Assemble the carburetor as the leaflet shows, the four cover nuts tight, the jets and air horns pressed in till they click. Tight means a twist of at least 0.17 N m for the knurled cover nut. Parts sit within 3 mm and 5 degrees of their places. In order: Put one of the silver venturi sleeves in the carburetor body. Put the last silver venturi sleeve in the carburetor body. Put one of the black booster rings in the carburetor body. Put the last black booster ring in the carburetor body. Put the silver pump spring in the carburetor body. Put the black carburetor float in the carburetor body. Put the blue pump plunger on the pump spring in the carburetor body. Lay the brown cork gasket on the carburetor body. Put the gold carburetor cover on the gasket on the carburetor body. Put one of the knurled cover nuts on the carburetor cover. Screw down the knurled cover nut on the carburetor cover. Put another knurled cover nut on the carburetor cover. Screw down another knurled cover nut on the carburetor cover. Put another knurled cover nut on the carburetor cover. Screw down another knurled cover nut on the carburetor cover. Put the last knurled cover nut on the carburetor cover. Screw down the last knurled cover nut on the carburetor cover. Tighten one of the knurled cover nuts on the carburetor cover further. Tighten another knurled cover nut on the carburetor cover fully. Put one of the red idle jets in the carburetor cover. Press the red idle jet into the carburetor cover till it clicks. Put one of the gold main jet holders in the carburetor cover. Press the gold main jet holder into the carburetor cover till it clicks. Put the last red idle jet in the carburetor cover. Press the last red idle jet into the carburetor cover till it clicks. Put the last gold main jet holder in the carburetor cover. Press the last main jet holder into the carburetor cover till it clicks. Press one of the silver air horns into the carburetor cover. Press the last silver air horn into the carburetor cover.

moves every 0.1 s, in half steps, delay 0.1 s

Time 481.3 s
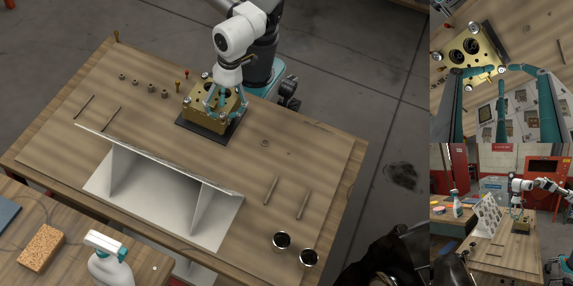C556 R525777461499600502506502400037t500475699i522513699m478512699e489715546

hold
hold
R500506502
R498514502
R498520502
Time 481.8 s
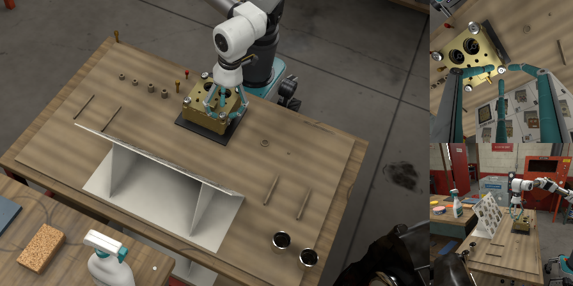C556 R525778461499600502506502400037t500475699i522513699m478512699e488715546

R500520502
R502514502
R502510500
hold
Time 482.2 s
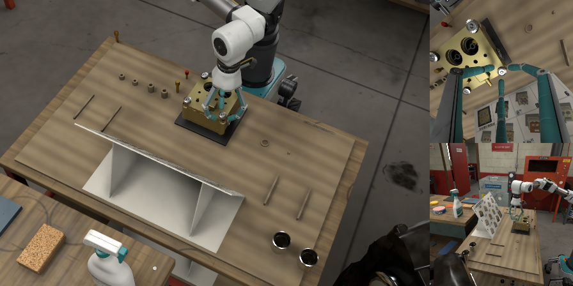C556 R525781461499600502506502400037t500475699i522513699m478512699e487716546

hold
hold
Rt500505500i496497500m504498500
Rt500511500i491495500m509495500
Rt500511500i490494500m509495500
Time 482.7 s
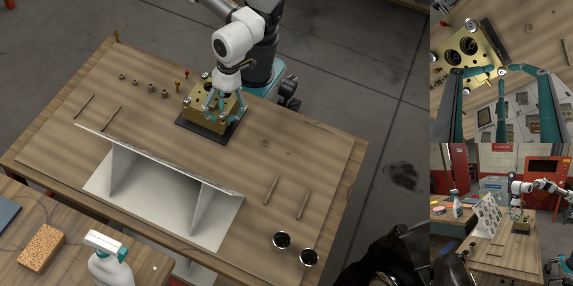C556 R525781461499600502506502400031t500478699i519511699m481511699e487717546

Rt500502499i496498499m503498499
Rt500511496i485491494m513493495
R502498502t500521491i473484487m524486488
Rt500526490i468481484m529483486
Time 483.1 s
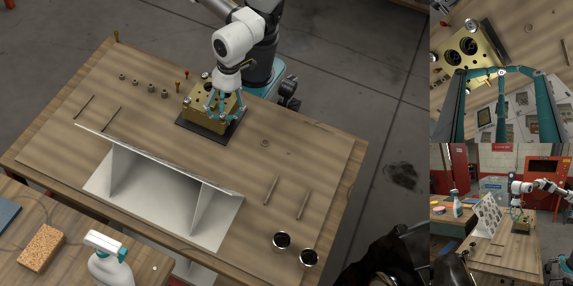C556 R525781461499600502506502400017t500485698i514509699m489506698e487717546

Rt500517494i477485489m518490492
Rt500515495i478485490m517491493
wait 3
R508498501500516500500
R512498501500532500500
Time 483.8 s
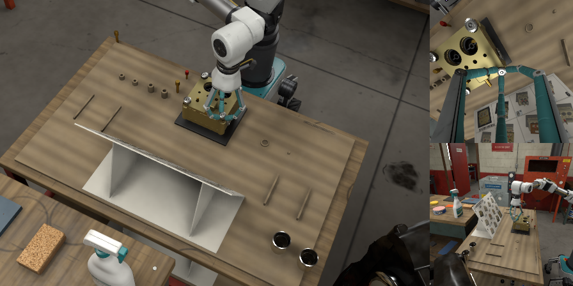C556 R525781461499600502505502400016t500485698i514509699m489506698e487717546

R514498501500544500500e516492499
R514498499500550500500t500519493i475483487m521488490
R512498499500550500500t500521492i473482486m526485487
R510498499498550500500t500524491i470482485m529482486
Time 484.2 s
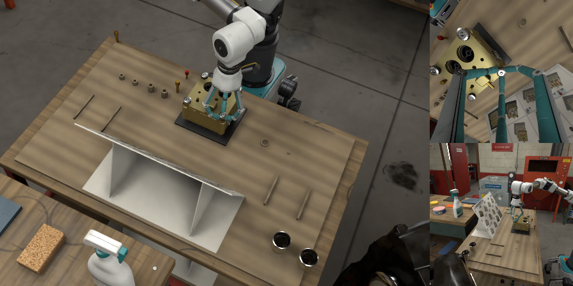C556 R525781461500600503480502402016t500485698i514505698m489508698e489715546

R510498499498552500500i469484485m528481485
R510498497498550500500i468486485m527480485
R510498497500536500500m526479486
hold
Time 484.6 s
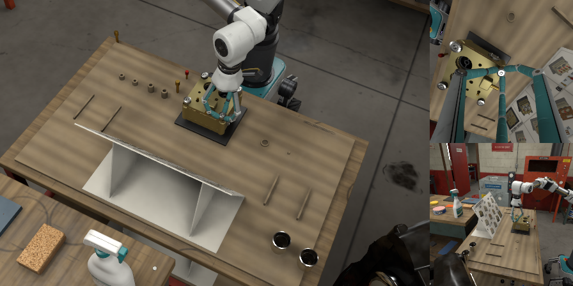C556 R525781461500600502455502411016t500485698i514505698m490509698e489714547

Ri468487485m526478485
hold
hold
R510496497498520498500t500526490i465487484m528476484
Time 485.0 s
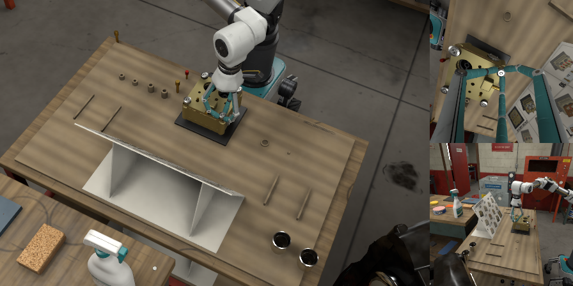C556 R525781461500600502452502412016t500485698i514505698m489509698e490714546

R510496495498536498500t500527489i464486482m529474482
R510496493498550498500i464486482m530474481e514496497
R512496493500552500500i464486482m530474481e518494497
R512496493500540500500e518494495
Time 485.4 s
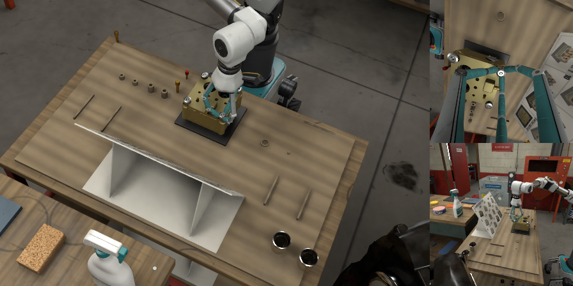C556 R525781461501600502435502424016t500485698i513505698m489508698e491713547

hold
Ri464487483m531472481
Ri468489485m532472481
hold
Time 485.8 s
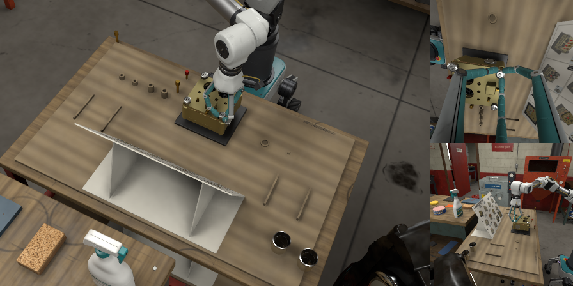C556 R525781460501600502428502431015t500485698i509504697m485509698e492712546

Ri470491485m533471480
R502498502500500500500
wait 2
Ri469492486m532470480
Rt500523491i475491489m529474484
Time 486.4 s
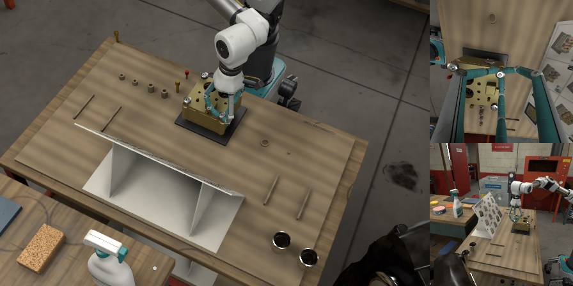C556 R525781460501600502428502431015t500485698i509505697m485509698e492712547

Rt500510497i489497496m512488495
Rt500499500i500500499m500501500
Rt500499500i501501500m499501500
Rt500499500m499500500
Rt500499500i501501500m498500500
Rt500498500i502502500m497501500
Rt500498500
Ri502502500m499500500
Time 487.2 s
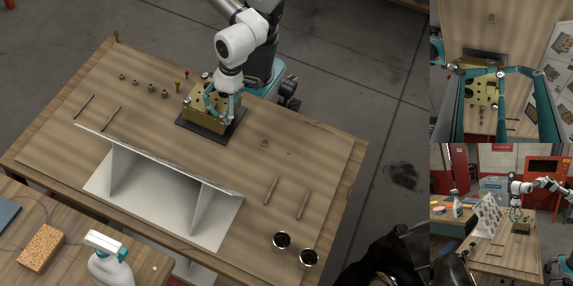C556 R525781460501600502428502431025t500481698i513507698m481511699e492712547

Rt500498501i505503501
Rt500498501i505503501
R500496504500496500500t500498501i505503501m500500501
R499494508498490500500t500498501i503502501m499501501
R497492508498468500500t500498500
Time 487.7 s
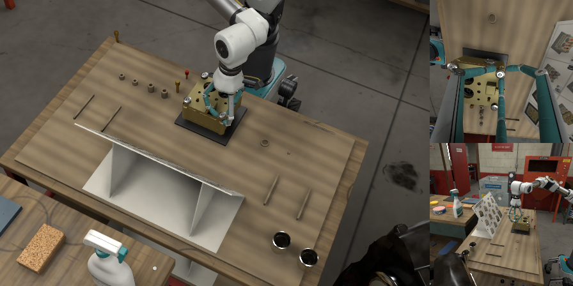C556 R525781460501600502428502430031t500479699i519511699m481511699e491712547

R496492506498444500500t500498500i501501500m499501500
R496494504500422500500i501501500e489520493
R498498500500412500500t500499500i502501500m499501500
R498498500500408500500t500499500m499500500
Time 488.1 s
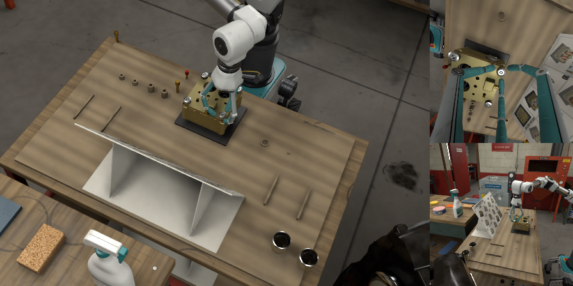C556 R525780461500600502452502412034t500476700i520512699m480512700e488713547

R498498502500410500500t500499500m499500500e493520492
R498500502500430500500
R500502502
hold
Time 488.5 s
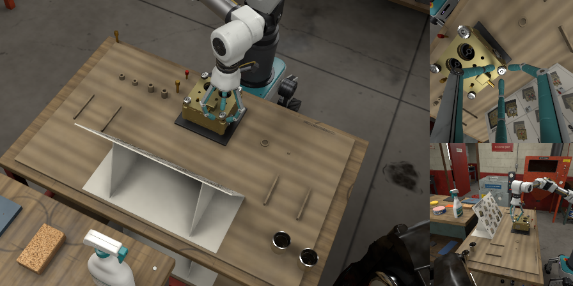C556 R524780461500600502495502400036t500475700i522512699m479512700e487715547

hold
hold
hold
R504500502
R506500502t500503500i498499500m503498500
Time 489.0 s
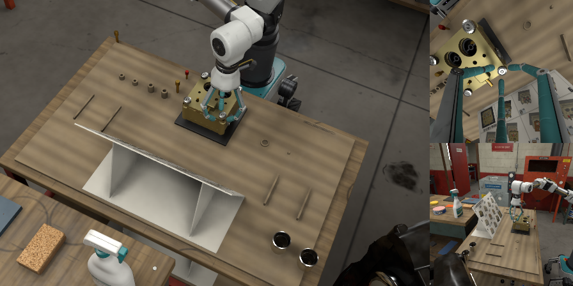C556 R524781461500600502500502400036t500475700i522512699m479512700e486716547

Rt500509500i493496500m508496500
Rt500512500i490494500m511494500
Rt500503499i497498499m504498499
R502500502t500511495i486492494m514492494
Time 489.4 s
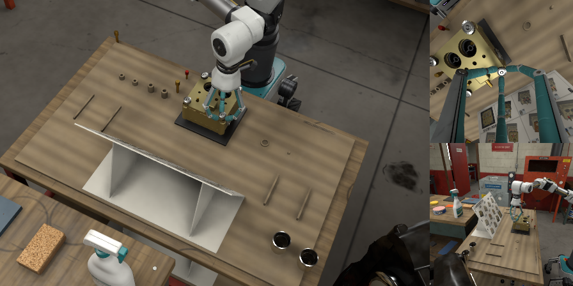C556 R525781461500600502500502400020t500483700i516509700m487507700e487716547

R502500502t500521491i474485488m524486488
Rt500526490i468481485m530483485
Rt500520493i474484488m523487489
Rt500519493
hold
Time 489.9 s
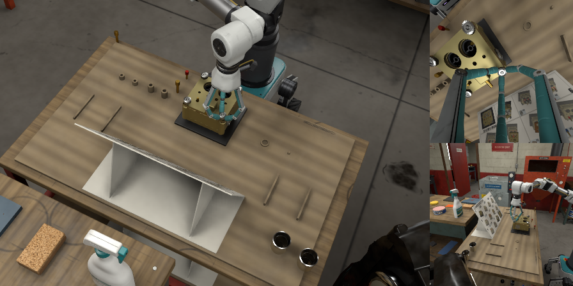C556 R525781461500600502500502400016t500485698i514509698m490506698e486716547

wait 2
R502496502500514502500
R502496502500530502500
R504496502500542500500
R504498502500548500500
R506498502500550500500
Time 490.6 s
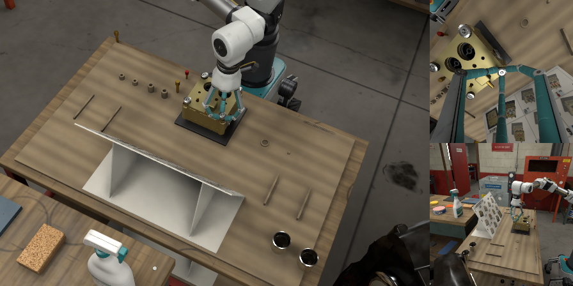C556 R525781461500600502485502401016t500485698i515507698m491508698e487715547

R508498499500552500500t500520493i470486487m522483489e516494497
R510498499500552500500t500523491i465485484m525479486e520492497
R510498497500552500500t500526490i461485482m528476484
R512496495500550500500t500528488i459486480m528474482
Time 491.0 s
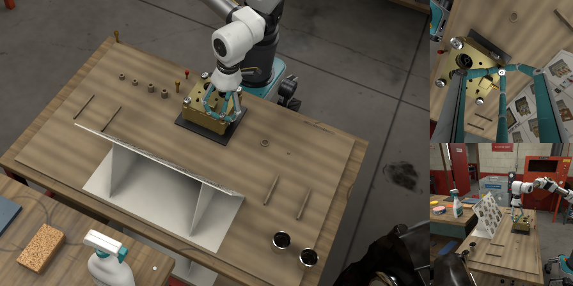C556 R524781461500600502458502409016t500485698i517504698m493510697e488713547

R512498495500548500500i457488481m526473483
R512498495500536500500t500528489i456490480m524471483
hold
Ri461493483m527467481
